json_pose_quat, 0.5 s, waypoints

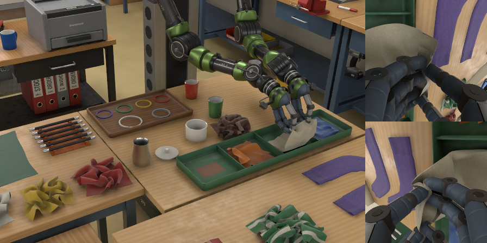R 789 -30 106, 61 9 -78, -79 -3 -62, 0, tips 0 -5 145, 12 8 145, -12 5 147. L 789 39 122, 61 -9 -78, 79 -2 62, 0, tips 0 6 145, 12 -7 146, -12 -6 148. Base. Camera 1861 -1159 1003, -73 46 -50, 52 85 1
{"right": {"position": [0.789, -0.030, 0.106], "rotation": [0.258, -0.688, 0.648, -0.203], "gripper": 0.000, "thumb": [0.000, -0.005, 0.145], "index": [0.012, 0.008, 0.145], "middle": [-0.012, 0.005, 0.147]}, "left": {"position": [0.789, 0.039, 0.122], "rotation": [0.258, 0.685, 0.651, 0.202], "gripper": 0.000, "thumb": [0.000, 0.006, 0.145], "index": [0.012, -0.007, 0.146], "middle": [-0.012, -0.006, 0.148]}, "base": [0.000, 0.000, 0.000]}

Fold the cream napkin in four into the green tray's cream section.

{"right": {"position": [0.781, -0.040, 0.103], "rotation": [0.247, -0.682, 0.662, -0.187], "thumb": [0.000, 0.011, 0.136], "index": [0.012, 0.000, 0.141], "middle": [-0.012, -0.010, 0.140]}, "left": {"position": [0.793, 0.027, 0.114], "rotation": [0.249, 0.696, 0.643, 0.199], "thumb": [0.000, -0.011, 0.136], "index": [0.012, 0.004, 0.141], "middle": [-0.012, 0.011, 0.140]}}
